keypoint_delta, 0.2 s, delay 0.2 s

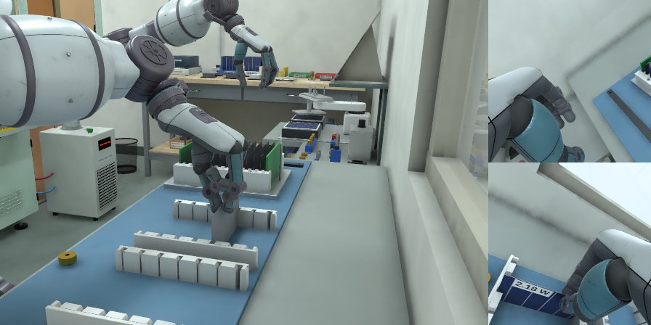R -32 260 681, 9 100 -4, 88 -10 -46, 0, tips 21 48 153, 25 67 156, 8 54 93. L 30 125 1342, -1 100 0, -94 -1 34, 41, tips 22 -27 153, 30 -89 155, 6 -88 155. Base. Camera 351, 0 27 96, 100 -2 0

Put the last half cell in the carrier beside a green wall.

R500451503500500499500500499t501509496i501489496m501500495 L500500500495500501504500498t500501500i500500500m500499500 B500500500
